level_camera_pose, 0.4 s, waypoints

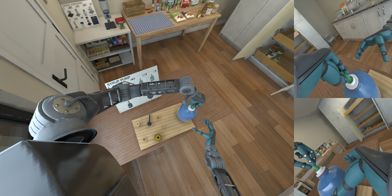R 364 685 133, -51 27 82, 85 0 53, 96, tips 15 -12 123, 21 106 124, 4 106 125, -13 107 122. L 318 614 246, 8 100 -4, -99 8 14, 4, tips 14 -36 125, 25 -54 127, 6 -55 126, -10 -43 55. Base. Camera 1668, 0 90 44, 100 0 0
R591671283449527582585500553096t500500500i500500500m500500500r500500500 L579653312508600496401508514004t500500500i500500500m500500500r500500500 B500500500

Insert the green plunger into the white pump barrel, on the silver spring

L579654312508600496401508514041t501518499i498479498m500481499r500501506
